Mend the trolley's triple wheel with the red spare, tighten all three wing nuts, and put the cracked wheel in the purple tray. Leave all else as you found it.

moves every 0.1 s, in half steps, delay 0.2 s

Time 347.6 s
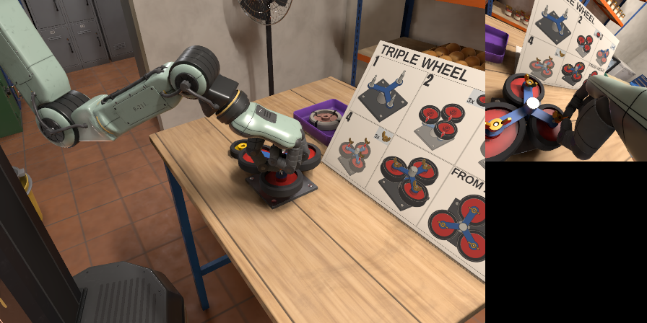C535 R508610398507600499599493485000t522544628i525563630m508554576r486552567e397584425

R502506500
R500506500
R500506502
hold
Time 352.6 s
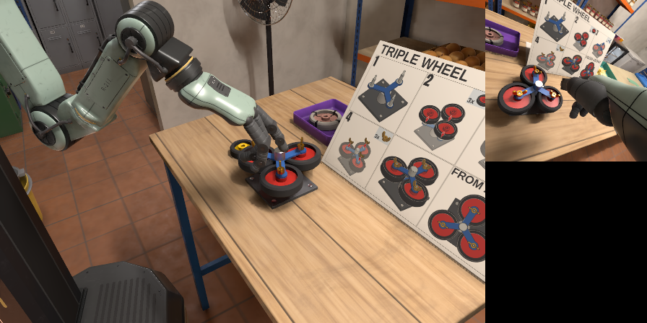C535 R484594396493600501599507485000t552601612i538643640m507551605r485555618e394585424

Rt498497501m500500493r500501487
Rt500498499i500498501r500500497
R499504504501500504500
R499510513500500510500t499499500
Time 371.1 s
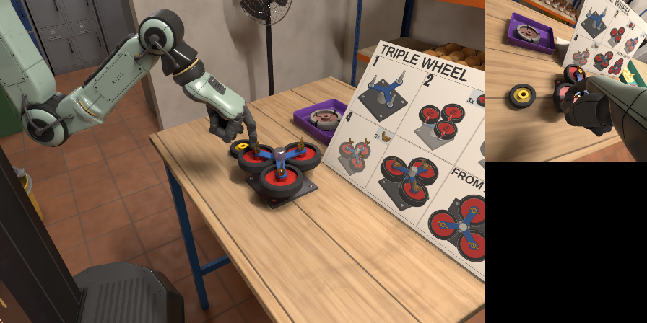C535 R478607427480598503597520485000t541593614i536625647m507548577r487545571e386588434

R507496461
R489498460i498506498
R472500468i498504499
R461502484i497501500
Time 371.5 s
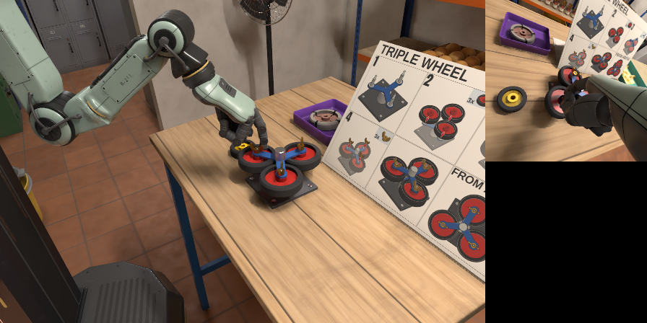C535 R480606420481598503597520487000t541593614i540633644m507548577r487545571e389587432

R462502505i497498501
R468502522i497497502
R483500535i498495502
R499498539i500493503
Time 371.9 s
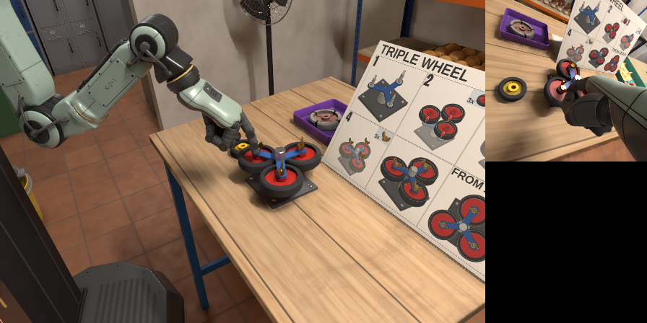C535 R473606420481598503597519485000t541593614i536638643m507548577r487545571e382589433

R518498535
R531500526i502497501
R539500509i503500500
R541500490i504501499
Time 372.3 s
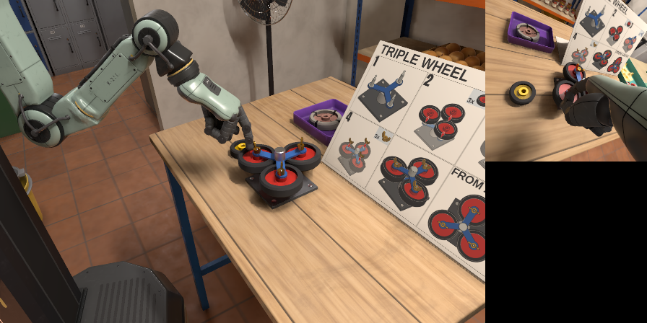C535 R475606427481598503597519485000t541593614i534628647m507548577r487545571e384588434

R531500472i504502499
R515500459i502504498
R495498460i500506498
R478498466i499506498
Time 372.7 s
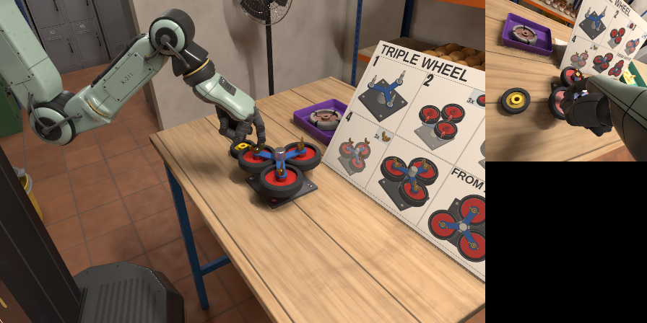C535 R482606423480598503597520486000t541593614i540627646m507548577r487545571e390587432

R464498480
R458498497i497500500
R465500518i496497501
R477500532i497496502
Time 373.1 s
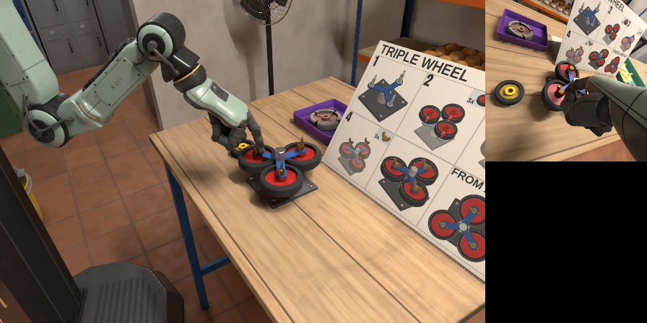C535 R475606418481598503597519486000t541593614i539638643m507548577r487545571e384588432

R487500526i499495502
Ri501495502
Ri502493503
Ri505493503
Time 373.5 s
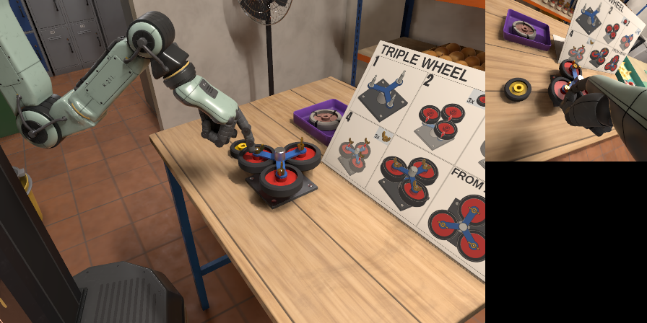C535 R472606422481598503597519484000t541593614i532637643m507548577r487545571e381589434

Ri506492503
Ri504492503
R499500506i504492503
R502500510i505494502
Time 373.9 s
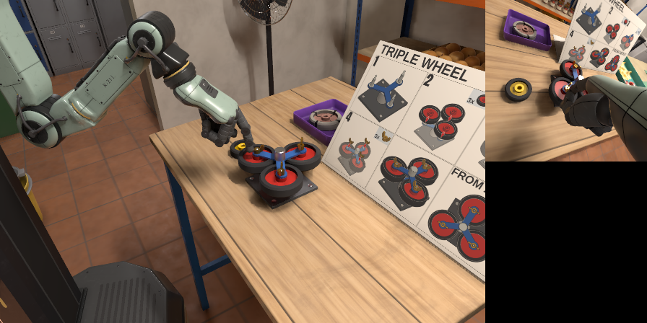C535 R472606422481598503597519484000t541593614i534632645m507548577r487545571e381589434

R505500513i506499500
R506500515i507500500
R498500499
Ri508502499
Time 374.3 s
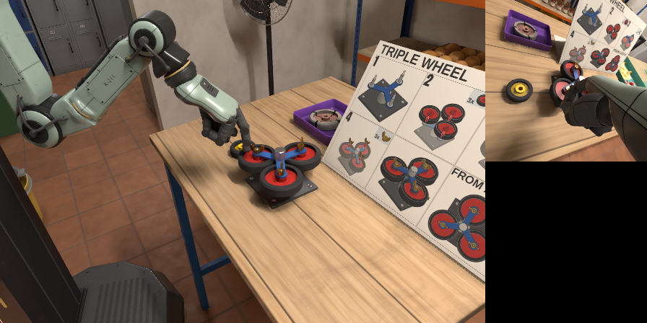C535 R473606424481598503597519484000t541593614i534626647m507548577r487545571e381589434

hold
R501500504500498500500i504502499
Ri504504498
hold
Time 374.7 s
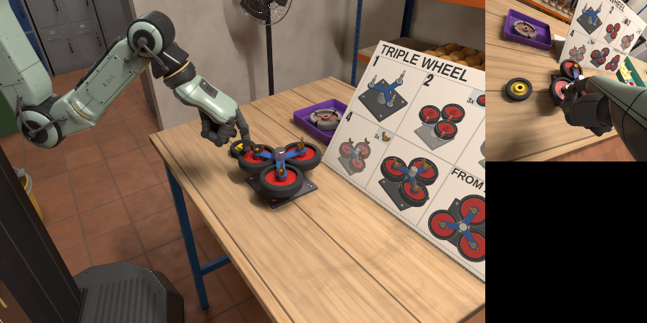C535 R472606422481598503597519484000t541593614i538628647m507548577r487545571e381589434

R506500507502494500500i503505498
R511502514504494499500i503505498
R517502519504494499500i504506498
R519504520i506508497
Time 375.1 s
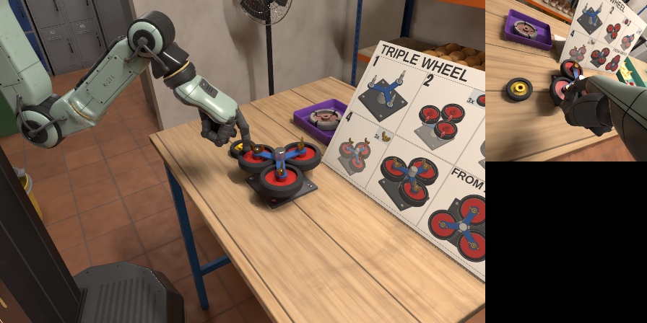C535 R472606423481598503597519485000t541593614i536627647m507548577r487545571e381589434

R521504520
R525506519i508510496
R529506518i510515494
R528508514i511520493
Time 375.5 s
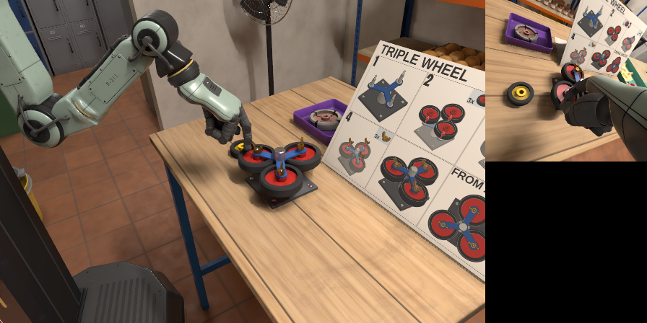C535 R475606425482598504597518484000t541593614i532620649m507548577r487545571e383588434

R526508513i512524491
R523508511i513527490
R521508511i514530488
Ri515532487
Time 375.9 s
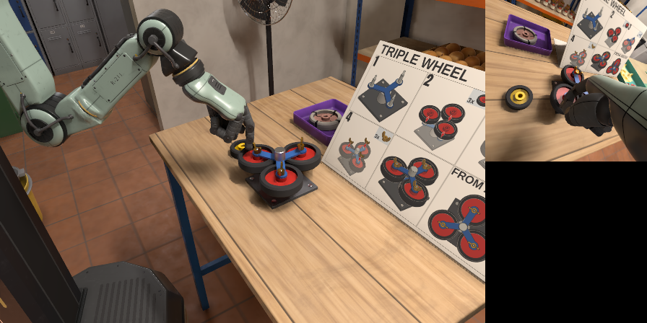C535 R477606425482598504597518484000t541593614i532614650m507548577r487545571e385588434

Ri517534486
Ri518535485
Ri518537483
Ri518535483
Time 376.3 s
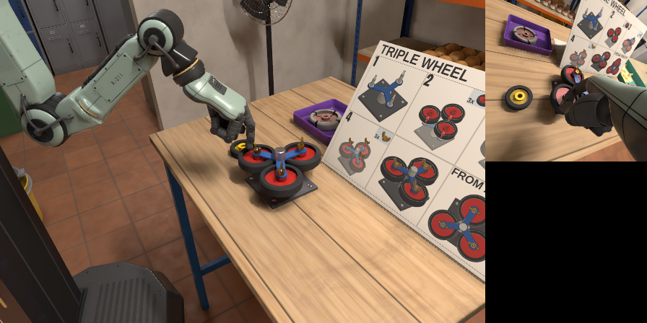C535 R477606425482598504597518484000t541593614i533616650m507548577r487545571e385588434

R515506511i518536482
R506506509i519537481
R497506507i518536481
R491504506i517533482
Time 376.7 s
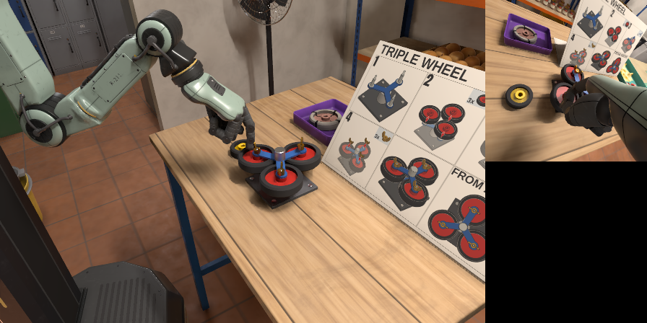C535 R475606425482598504597519484000t541593614i536622647m507548577r487545571e384588434

R491496504i515531482
R492480500i514527483
R508464500i512523483
R536452504i511519484
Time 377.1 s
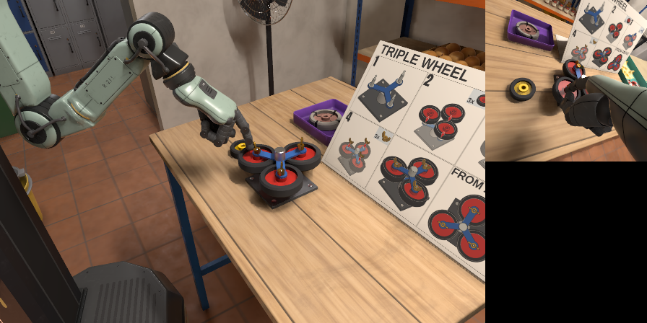C535 R470606424479598504597521485000t541593614i543641641m507548577r487545571e381589434

R569458504i508518485
R594480505i495499501
R595504502i489485511
R584514501500500498500i489484511
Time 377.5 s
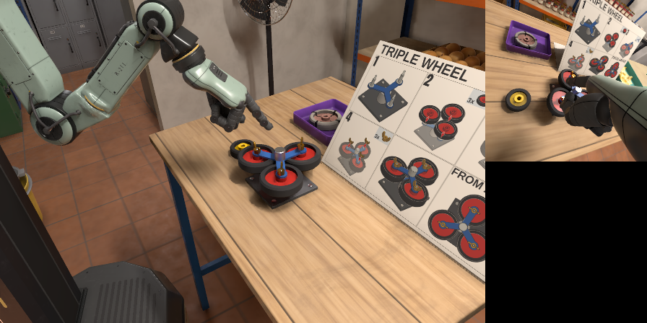C535 R483599425480598504597520487000t541593614i550653633m507548577r487545571e395586432

R558522501i493491505
R529534499i496498501
R508532498i498501499
R500518500i499499500
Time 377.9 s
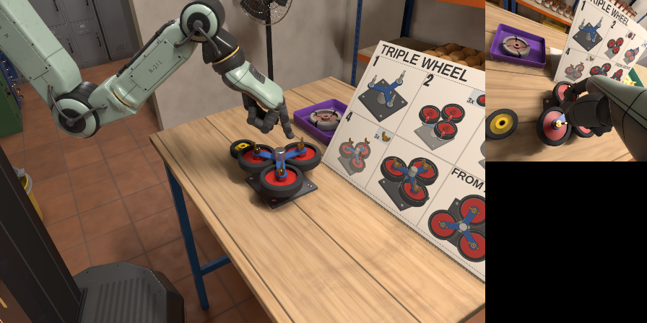C535 R497604425480598504597520487000t541593614i538632647m507548577r487545571e404583431

Ri500502498
hold
Ri501505497
R507500503
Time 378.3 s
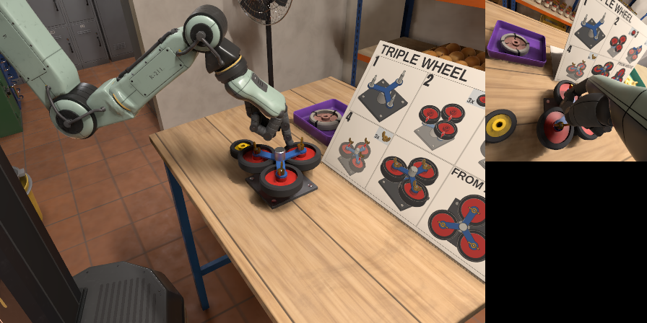C535 R497606425481598504597519487000t541593614i536628648m507548577r487545571e402583432

R522500507
R534500504500502500500
R537500493
R530502479i500504498
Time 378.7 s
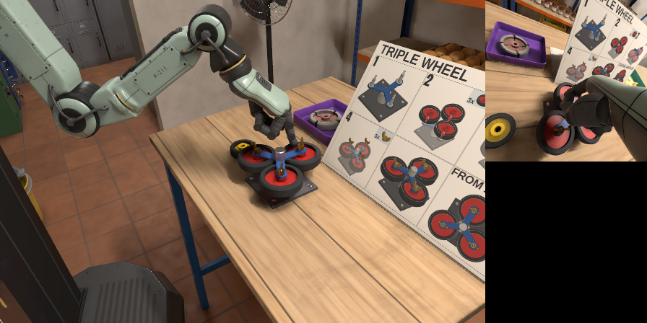C535 R501606426481598504597520486000t541593614i536627648m507548577r487545571e406582432

R519502467i500507496
R503500460i498508496
R486500458i497507495
R470500468i497506495
